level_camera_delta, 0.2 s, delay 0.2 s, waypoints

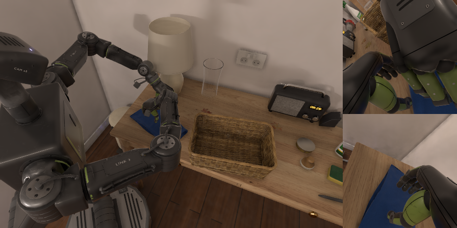R -122 769 692, -4 100 4, -73 -5 68, 52, tips 15 13 124, 21 80 125, 4 80 125, -13 81 122, -28 83 109. L -50 768 766, 4 100 -4, -85 6 53, 52, tips 15 -13 125, 21 -80 125, 4 -80 126, -12 -81 122, -28 -83 109. Camera 863, -2 73 68, 100 3 0

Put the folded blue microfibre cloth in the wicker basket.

R500536500500500500501t500499500i500500500l500500500 L500536500500500500501t500500500i500500500r500500500l500500500
